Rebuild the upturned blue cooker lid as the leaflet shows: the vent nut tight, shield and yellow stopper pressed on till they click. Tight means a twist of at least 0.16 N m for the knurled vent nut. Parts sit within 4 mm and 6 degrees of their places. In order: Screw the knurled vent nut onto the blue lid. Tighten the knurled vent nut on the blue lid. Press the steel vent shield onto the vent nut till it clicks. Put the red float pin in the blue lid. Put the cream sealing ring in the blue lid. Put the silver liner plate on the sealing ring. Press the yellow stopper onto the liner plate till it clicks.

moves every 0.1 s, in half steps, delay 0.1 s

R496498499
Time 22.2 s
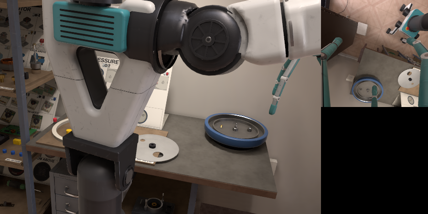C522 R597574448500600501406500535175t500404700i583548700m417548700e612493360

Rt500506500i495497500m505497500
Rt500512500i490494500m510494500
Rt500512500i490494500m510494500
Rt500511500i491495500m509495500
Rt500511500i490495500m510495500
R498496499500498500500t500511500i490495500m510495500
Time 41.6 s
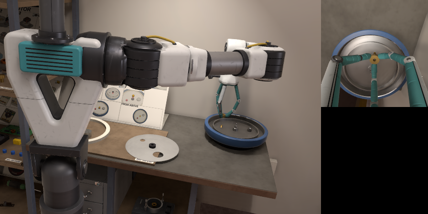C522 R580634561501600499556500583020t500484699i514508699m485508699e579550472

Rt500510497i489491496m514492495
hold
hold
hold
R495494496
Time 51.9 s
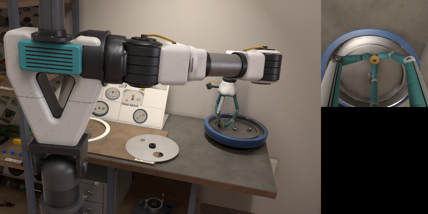C522 R580645561501600499561500579023t500483700i515508700m483509700e579553473

R497498497500622500500m513493495
R497496497501626498500i486496495
R497496497501628498500
R497496497500628500500
R497496497500630500500e498498506
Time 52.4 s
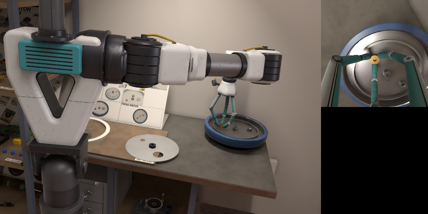C522 R580646561500600499600500504020t500484699i515507699m485509699e579554473

R497496497500630500500i484496495m513492496
R497496497500630500500t500509497i482495494m514491495
R497496497500628500500t500510496i480495493m516490494
R497496497500628500500t500511496i479494492
R497496497500628500500
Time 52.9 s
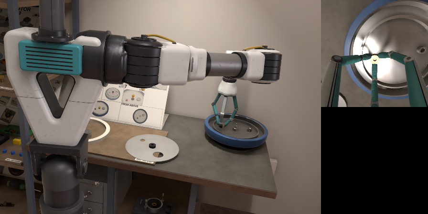C522 R580646562499600499567500426020t500484699i516507699m486509699e579553473

R495496496500630500500i479495493e499500504
R495496496500630500500i480495493m517491493
R495496496500630500500
R494496498500628500500
R494496498500628500500
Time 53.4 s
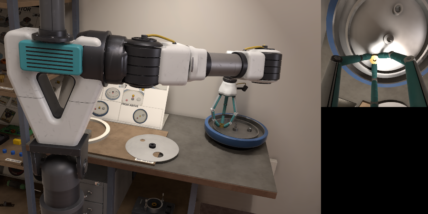C522 R581646562499600501467500406020t500484698i515507699m485508699e579553473

R494496498500628500500e497498507
R494496498500630500500
R494496498500630500500i479496493
R494496498500628500500
R494496498500628500500
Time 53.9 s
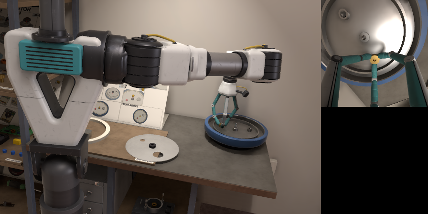C522 R581646562500600501404500474020t500484698i515507699m485508699e579553473

R494496500500628500500i480495493m519492493
R494496500500630500500
R494496500500630500500e497498507
R496496500500626500500
R496496500500612500500
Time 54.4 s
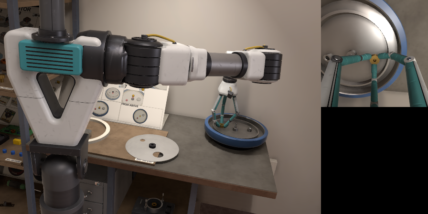C522 R581646561501600500424500565020t500485698i514508699m485508699e579553473

R496496500500592500500t500510497i480494493m519493493
R496496500500560500500
hold
hold
hold
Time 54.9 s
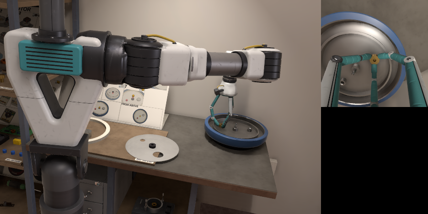C522 R581646561501600499475501597020t500485698i514508699m485508699e578552474

Rm520494493
Rt500507498i485495495m515495495
R498496499503492499500t500502500i495498499m505498499
R498496499503480499500t500499500i501500500m499500500
R498496499500456500500t500499500i501501500m499501500
R498498499500432500500t500499500i501501500m499502500
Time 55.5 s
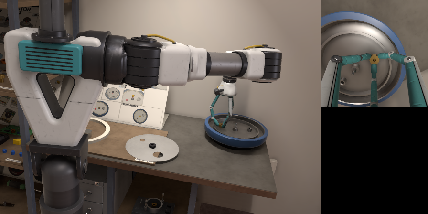C522 R581646561501600500472500596022t500483699i515508699m483508699e579552473

R496498499500406500500t500498500i502501500m498502500
R497498497500388500500i502501500
R497496497500378500500t500499499
R498496499500374500500e497500507
R498496499500374500500t500499500i502501500m500501500
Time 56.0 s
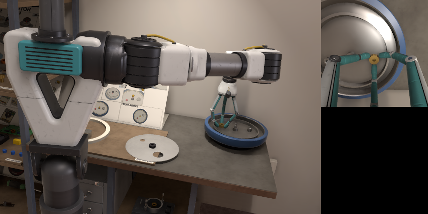C522 R581646561501600501418500557028t500480699i517510699m481510700e579553473

R498496499500374500500t500499501
R497496497500372500500
R497498497500372500500t500499501
R497496497500372500500
R497496497500372500500t500499500
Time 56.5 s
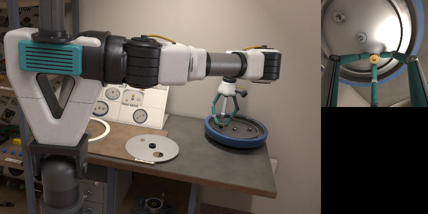C522 R581646562500600501406500465030t500479699i519511699m481511700e578553474

R499496497500372500500e498498499
R499498497500372500500
R499496497502374501500
R496496499502374501500
R497496497502372501500
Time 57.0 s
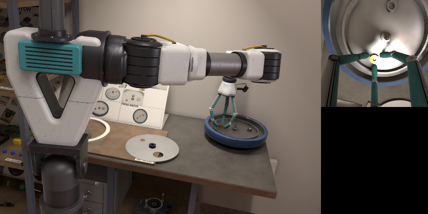C522 R580646562499600500466500406031t500478699i519511699m481511700e578553474

R497498497500372500500
R497498497501372498500
R498496499501372498500e498498506
R498496499500372500500
R499494497500374500500
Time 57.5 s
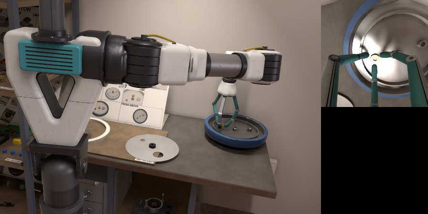C522 R580646562499600499557500418031t500478699i519511699m481511700e579553473

R497498497500374500500
R497496497500372500500
R497498497500372500500
R499496497500372500500
R499496497500372500500
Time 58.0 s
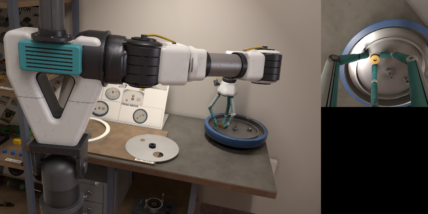C522 R580646561500600499600500510031t500478699i519511699m481511700e579553473

R499496497500376500500e498498506
R497498497500388500500
R496496499500408500500
R496496499500440500500
hold
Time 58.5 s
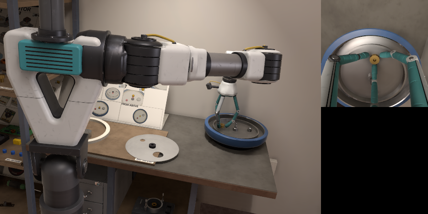C522 R581646561501600499556500583031t500478699i519511699m481511700e579553473

hold
hold
hold
R499498497500502500500t500502500i498499500m503499500
R499498497500504500500t500504500i496498500m504498500
R498496499500510500500t500504500m504497500
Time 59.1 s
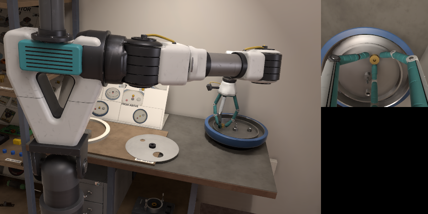C522 R581646561501600499546500589030t500478699i519511699m481511700e579553473

R496496499500516500500t500504500i496498500m504497500
R496496499500534500500t500504500i496498500m501500500
R497496497500554500500t500499500i499500500
R496496499500584500500t500504498i494497498m508495497
R499496497501606498500t500509497i489494496m513490495
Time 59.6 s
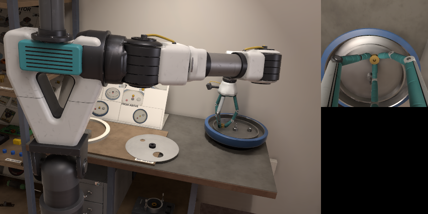C522 R580646561500600499561501579023t500482700i515509700m484510700e579553473

R499498497501622498500t500506498i493496497m509493496
R497496497500626500500t500506498i491496497m509492496
R497496497500628500500t500508498i489496496m511491496e498498506
R499496497500628500500i488495496m511490496
R497496497500630500500t500509497i487495495m512489495
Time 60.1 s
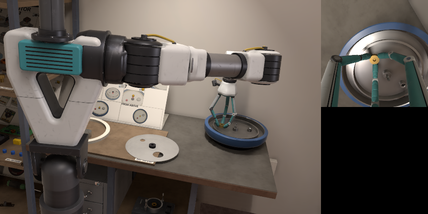C522 R580646561500600499600500504020t500483699i515507699m486511699e579554473

R497496497500630500500t500508498i488495496m511490496
R496496499500630500500i488496496
R496496499501628498500t500509498i487495496m512489495
R496496499501628498500t500508497i488496496m511490495
R497496497501628498500e499498504
